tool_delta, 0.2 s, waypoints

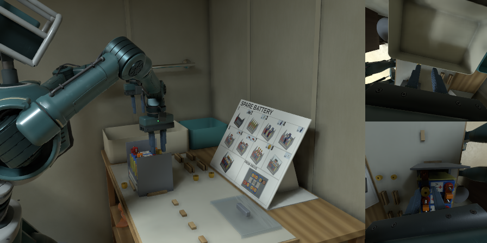R -102 362 1115, -1 100 0, -86 -1 -51, 28. L -207 289 1458, 0 100 -1, 94 0 34, 28. Base. Camera 1289, -1 23 97, 100 5 0

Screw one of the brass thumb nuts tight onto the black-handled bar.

R500500499500500488500 L500500500 B500500500
